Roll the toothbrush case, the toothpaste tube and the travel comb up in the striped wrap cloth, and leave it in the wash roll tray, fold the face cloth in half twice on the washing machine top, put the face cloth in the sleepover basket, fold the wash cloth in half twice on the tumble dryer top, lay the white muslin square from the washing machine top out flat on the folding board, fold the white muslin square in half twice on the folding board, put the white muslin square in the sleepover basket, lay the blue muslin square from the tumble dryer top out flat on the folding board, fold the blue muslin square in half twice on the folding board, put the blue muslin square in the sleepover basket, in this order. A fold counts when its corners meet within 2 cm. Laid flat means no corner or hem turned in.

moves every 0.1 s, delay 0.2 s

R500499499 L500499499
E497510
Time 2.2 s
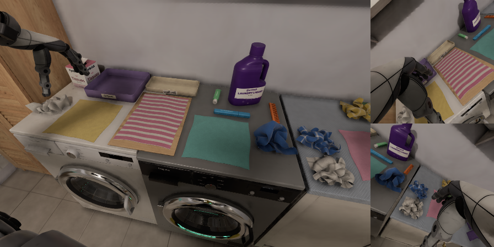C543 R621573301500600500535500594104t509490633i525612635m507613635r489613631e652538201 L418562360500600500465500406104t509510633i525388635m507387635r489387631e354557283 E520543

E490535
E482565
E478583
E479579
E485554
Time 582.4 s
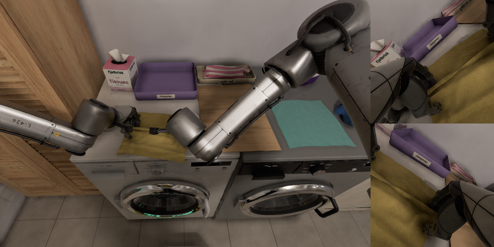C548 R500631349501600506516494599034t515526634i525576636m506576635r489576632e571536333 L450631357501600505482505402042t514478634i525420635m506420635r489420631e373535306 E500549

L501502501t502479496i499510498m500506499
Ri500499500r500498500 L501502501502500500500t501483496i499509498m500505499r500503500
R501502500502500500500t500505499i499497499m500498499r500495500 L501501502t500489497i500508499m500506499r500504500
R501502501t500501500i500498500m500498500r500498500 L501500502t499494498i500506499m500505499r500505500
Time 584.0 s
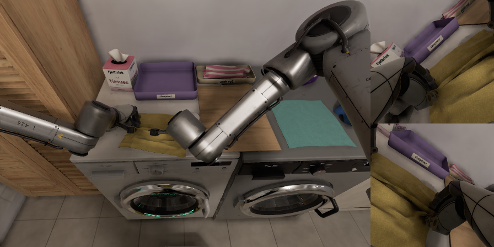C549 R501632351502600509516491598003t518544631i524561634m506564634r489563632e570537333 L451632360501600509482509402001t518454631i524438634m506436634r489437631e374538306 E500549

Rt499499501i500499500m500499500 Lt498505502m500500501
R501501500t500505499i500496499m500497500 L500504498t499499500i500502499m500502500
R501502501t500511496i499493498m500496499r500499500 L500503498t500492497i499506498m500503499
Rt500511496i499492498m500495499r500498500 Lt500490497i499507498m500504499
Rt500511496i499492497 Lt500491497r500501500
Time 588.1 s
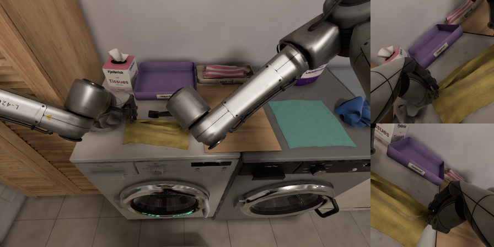C549 R501617351501600504514496599000t518545632i524560635m507559634r489555632e575525330 L451618358501600503485503401000t518453632i525438635m506440635r489444631e374525303 E500549

R501483502498498501500t501513495e506486495 L499483497499498501500t501487495
R501482503499497500500t501512495 L501483498499497500500t501487495
R501482504499496500500t501512495 L501483497499496500500t501487495r500501500
R501483504499495500500t501512495 L500483497499496501500t501486495
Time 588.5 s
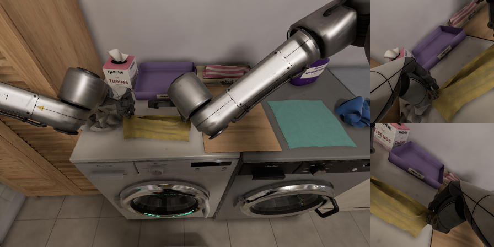C549 R501610352500600502511498599000t518545632i524560635m507559634r489555632e577520329 L450611357500600502488502401000t518453632i525439635m506441635r489444631e373520301 E500549

R501483504499495500500t501513495 L500483497499496501500t501486495e505485498
R501483504499495500500t501513495 L500483496499495500500t501486495i497512496e506485498
R500487503499496501500t501512495 L500487496499496500500t501486494i497513495
R501493501t501512495 L501493498t501486494m500506498
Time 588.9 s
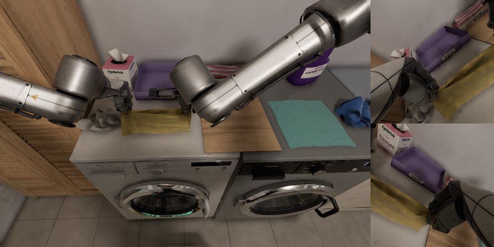C549 R501603354500600501504499600000t518545632i524560635m507559634r489555632e580514326 L450604356500600500494500400000t518452633i525438636m506440635r489445631e374514299 E500549

Rt501512495 Lt501486494r500501500
Rt501513495 Lt501486494
Rt501513495 Lt501486494i498514495
Rt501512495 Lt501486494
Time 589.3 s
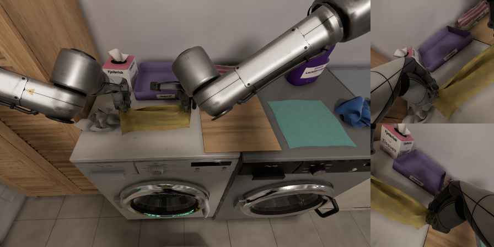C549 R501601355500600500501500600000t518545632i524560635m507559634r489555632e582512325 L450602356500600500497500400000t518453633i525438636m507441635r489446631e375511298 E500549

Rt501512495 Lt501485494
Rt501512495 L500499498t501485494
Rt501512495 Lt501485494
Rt501512495 Lt501485494
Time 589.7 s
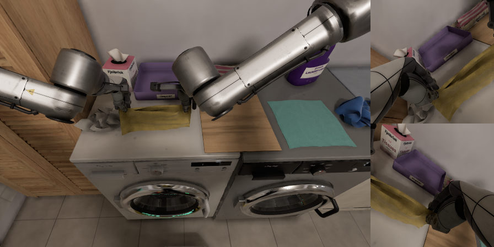C549 R501601355500600500501500600000t518545632i524560635m507559634r489555632e582512325 L450601356500600500496500400000t518453633i525439636m507441635r489446631e375511298 E500549

Rt501512495 Lt501485494
Rt501512495 Lt501485494
Rt501512495 Lt501485494
Rt501512495 Lt501485494
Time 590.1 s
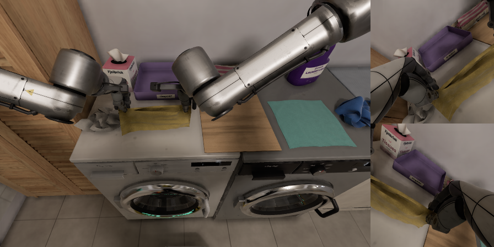C549 R501601355500600500501500600000t518545632i524560635m507559634r489555632e582512325 L450602356500600500496500400000t518453633i525439636m507441635r489446631e374512298 E500549

Rt501512495 Lt501485494
Rt501512495 Lt501485494
Rt501512495 Lt501485494
Rt501512495 Lt501485494
